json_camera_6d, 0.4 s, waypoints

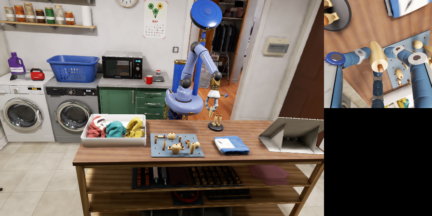R 384 9 1497, -8 97 22, -66 12 -74, 26, tips 0 -22 146, 18 10 146, -18 10 146. Base. Camera 860, 7 -90 -44
{"arm": {"position": [0.384, 0.009, 1.497], "rotation": [0.748, 0.203, -0.632, -0.659, 0.115, -0.743], "gripper": 0.026, "thumb": [0.000, -0.022, 0.146], "index": [0.018, 0.010, 0.146], "middle": [-0.018, 0.010, 0.146]}, "base": [0.000, 0.000, 0.000]}

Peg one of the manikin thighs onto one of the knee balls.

{"arm": {"position": [0.458, -0.024, 1.545], "rotation": [0.778, 0.193, -0.597, -0.625, 0.143, -0.768], "gripper": 0.012, "thumb": [0.000, -0.015, 0.143], "index": [0.011, 0.006, 0.142], "middle": [-0.011, 0.006, 0.142]}, "base": [0.000, 0.000, 0.000]}
